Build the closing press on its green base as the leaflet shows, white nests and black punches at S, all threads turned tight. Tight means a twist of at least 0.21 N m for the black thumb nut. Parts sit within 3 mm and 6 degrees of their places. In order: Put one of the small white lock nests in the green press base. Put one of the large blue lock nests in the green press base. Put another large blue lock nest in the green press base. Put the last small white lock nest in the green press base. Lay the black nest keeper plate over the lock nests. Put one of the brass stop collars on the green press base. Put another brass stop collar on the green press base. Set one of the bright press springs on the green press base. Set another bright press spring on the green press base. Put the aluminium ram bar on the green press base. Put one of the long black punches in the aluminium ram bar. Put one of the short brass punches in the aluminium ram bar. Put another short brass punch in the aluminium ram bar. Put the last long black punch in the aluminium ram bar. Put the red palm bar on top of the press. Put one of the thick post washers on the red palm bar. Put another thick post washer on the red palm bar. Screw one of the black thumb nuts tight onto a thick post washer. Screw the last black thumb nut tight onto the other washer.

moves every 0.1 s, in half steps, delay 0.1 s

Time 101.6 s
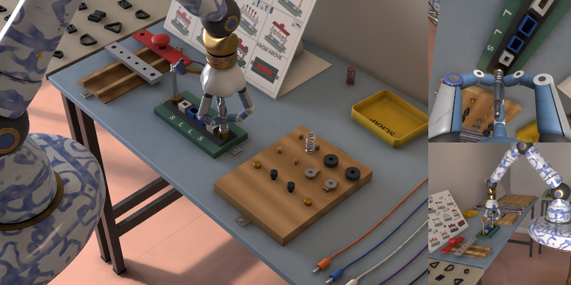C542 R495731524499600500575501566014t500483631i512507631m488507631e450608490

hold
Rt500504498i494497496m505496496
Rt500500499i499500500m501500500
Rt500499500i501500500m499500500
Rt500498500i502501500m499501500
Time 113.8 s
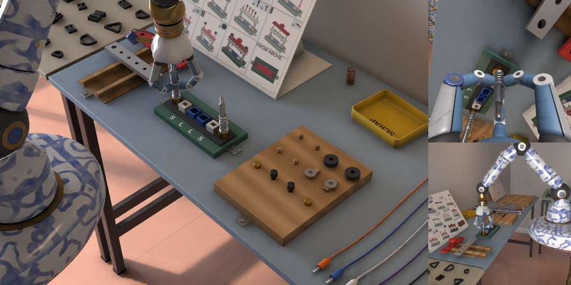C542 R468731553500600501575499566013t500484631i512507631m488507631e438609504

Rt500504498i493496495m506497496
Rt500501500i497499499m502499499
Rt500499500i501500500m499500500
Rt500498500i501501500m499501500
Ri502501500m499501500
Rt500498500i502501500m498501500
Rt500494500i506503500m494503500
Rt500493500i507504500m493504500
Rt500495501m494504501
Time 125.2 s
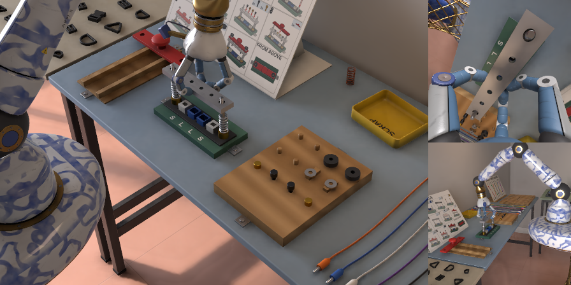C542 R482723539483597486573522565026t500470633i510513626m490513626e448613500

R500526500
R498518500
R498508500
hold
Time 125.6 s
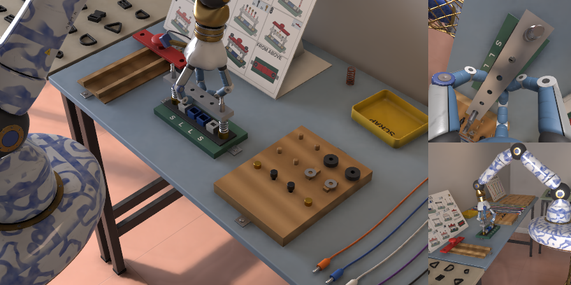C542 R482728539483597486573523565026t500470633i510513626m490513626e450615502

R500500500
hold
Rt500518491i495494496m506494496
Rt500510497i504499504m497499504
Rt500499503i515506510m485506510
Rt500493504i519507511m481507511
Rt500493503i521508510m478508510
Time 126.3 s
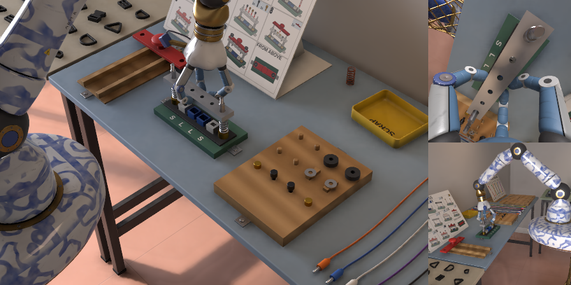C542 R482728539483597486573522565041t500468636i520518634m480518634e450615502

Ri515501505m485501505
Rt500498501i507498502m493498502
Ri501497500m499497500
Rt500501500
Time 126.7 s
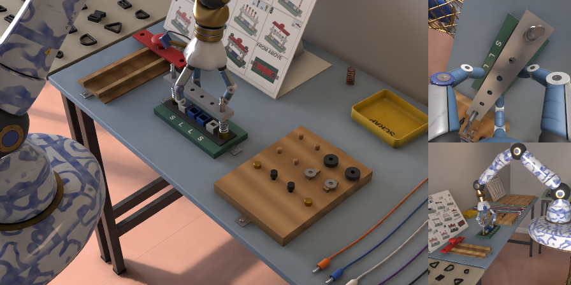C542 R482728539483597486573522565060t500463638i534519639m466519639e450615502

hold
Rt500499500
Rt500499501
hold
R500490500
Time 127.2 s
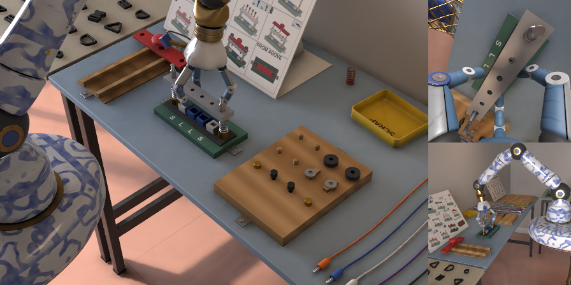C542 R482728539483597486573522565059t500463639i533519639m467519639e450615502

R500472500
R502446494t500504496i495497494m505497494
R509422486502500498500t500511494i490494494m510494494
R520422471502500496500t500511495i490494495m510494495
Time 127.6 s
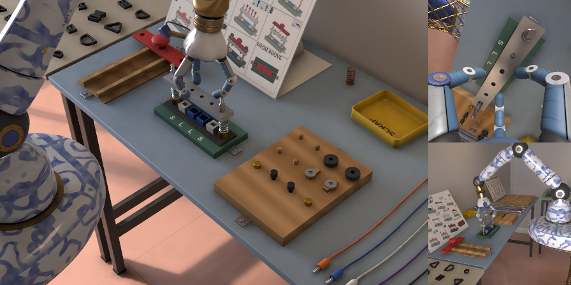C542 R483718538484598487573521565048t500468635i528516635m472516635e447610498

R530444456502500496500t500507497i491495498m509495498
R545470438504500496500t500503499
R558490421506500494500t500502499i496498499m504498499
R565498409507500490500t500502500
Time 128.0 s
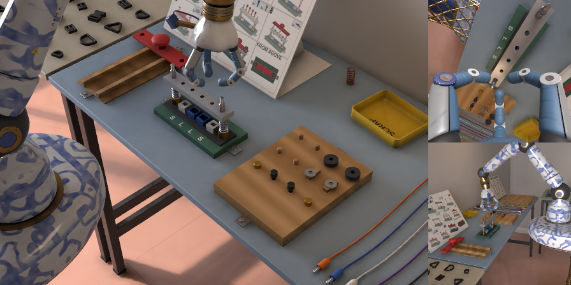C542 R492710526487599490574516566031t500475633i519511633m480511633e446605489

R567502406507500490500t500503500
R565510407507500490500t500504499i498499499m502499499
R565524409507500490500t500506498i494497497m506497497
R563536413507500490500t500500499i499499500m501500500
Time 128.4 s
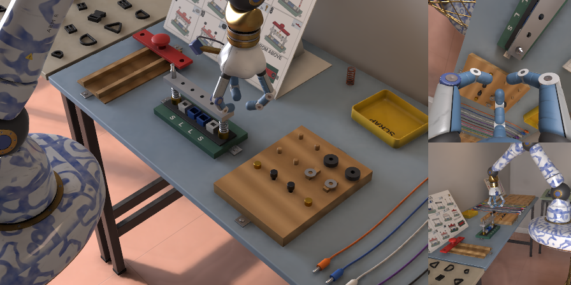C542 R506713507494600496574507566024t500480632i517510632m483510631e449604480

R561546415504500492500t500502499i496497498m504498498
R552550427504502492500t500498502i503501502m497501502
R539552444504500492500
R524546465502500494500i503502502
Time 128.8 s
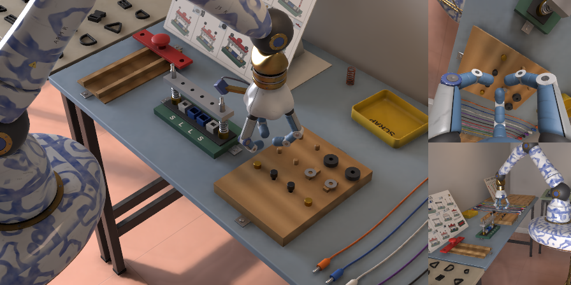C542 R517722493498600499575502566022t500480632i516509631m484509631e456607476

R511534485
R502520496
R500508500
hold
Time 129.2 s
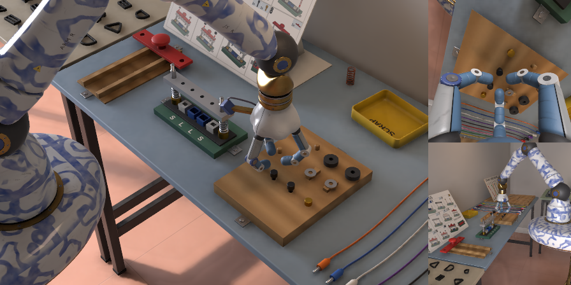C542 R519728489500600500575500566025t500479633i518510633m482510633e460610474

hold
hold
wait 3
R500512500
R500524500
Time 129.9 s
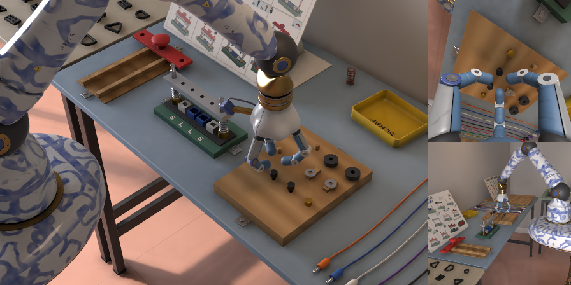C542 R519728489500600500575500566026t500479633i518510633m482510633e460611474

R500534500
R500534500
R500528500
R500518500
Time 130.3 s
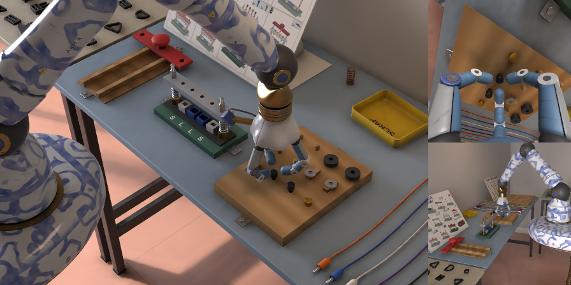C542 R519736490500600500575500566026t500479633i518510633m482510633e464614475

R500510500
hold
hold
Rt500504500i497499500m503499500
Rt500506500i495498500m505498500
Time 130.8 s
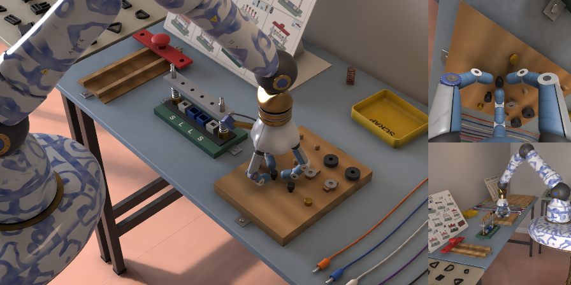C542 R519737490500600500575500566025t500479633i518510633m482510633e465615475

Ri495497500
Rt500505500i496497500m504497500
Rt500501499i498498499m502498499
Rt500507495i490494493m510494493
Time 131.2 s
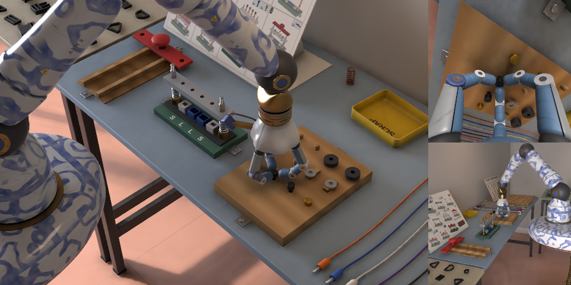C542 R519737490500600500575500566015t500485633i513508633m486508633e465615475

Rt500512491i483491486m517491486
Rt500513491i483491486m517491486
Rt500511493i485492488m515492489
Rt500510494i486492490m514492490
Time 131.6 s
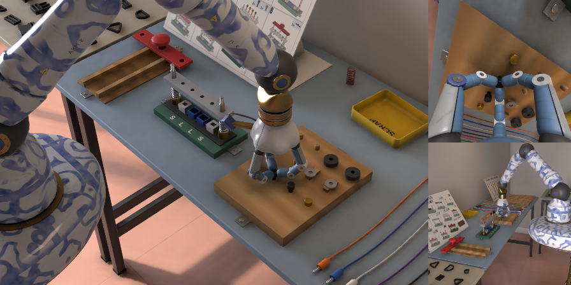C542 R519737490500600500575500566009t500487631i511506631m489507631e465615475

Rt500509494i487493490m512493491
R498496500t500507495i489494492m511494492
R498482500t500506496i490494493m510494493
R498464502i491495493m509495494
R496446506i491495494m508495495
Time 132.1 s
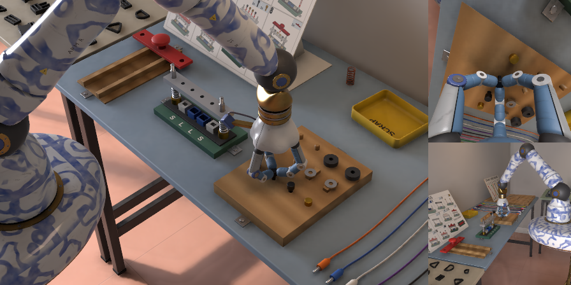C542 R519735490500600500575500566009t500487632i511506632m489506631e463613475

R489436515t500505497i492495494
R472438537
R457440558i492496495m507496495
R448440569
